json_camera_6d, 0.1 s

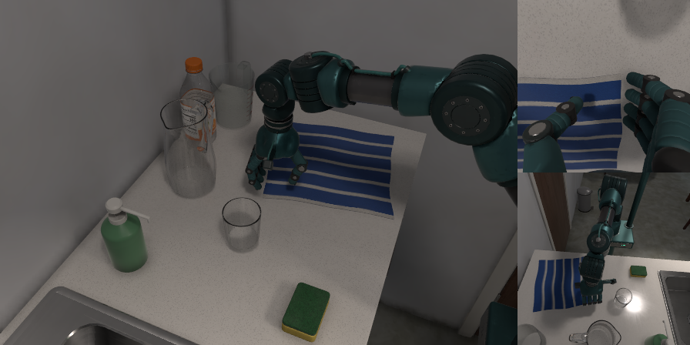R 41 7 1100, 0 73 69, -98 -15 16, 55, tips 0 -37 144, 35 36 147, 12 35 147, -12 35 147, -35 35 147. Camera 818, 0 -73 -69
{"arm": {"position": [0.041, 0.007, 1.100], "rotation": [-0.217, 0.672, -0.709, -0.976, -0.147, 0.159], "gripper": 0.055, "thumb": [0.000, -0.037, 0.144], "index": [0.035, 0.036, 0.147], "middle": [0.012, 0.035, 0.147], "ring": [-0.012, 0.035, 0.147], "little": [-0.035, 0.035, 0.147]}}

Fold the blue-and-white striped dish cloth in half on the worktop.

{"arm": {"position": [0.041, 0.014, 1.106], "rotation": [-0.215, 0.673, -0.708, -0.977, -0.147, 0.157], "gripper": 0.056, "thumb": [0.000, -0.038, 0.145], "index": [0.035, 0.036, 0.147], "middle": [0.012, 0.036, 0.147], "ring": [-0.012, 0.036, 0.147], "little": [-0.035, 0.036, 0.147]}}
